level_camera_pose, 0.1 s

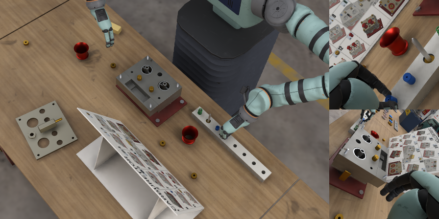R -130 1177 977, 1 100 0, 38 0 -93, 54, tips 13 6 105, 18 73 105, 3 72 105. L 292 1304 668, 0 100 0, 82 0 57, 2, tips 13 -29 104, 13 -50 105, 5 -38 53. Base. Camera 2143, 5 86 50, 100 -6 0
R467794494501600500538500407054t500500500i500500500m500500500 L573826417500600500582500557002t500500500i500500500m500500500 B500500500

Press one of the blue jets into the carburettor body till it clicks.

R467794494501600500538500408054 L573825417500600500582500557000t501488496i502510497
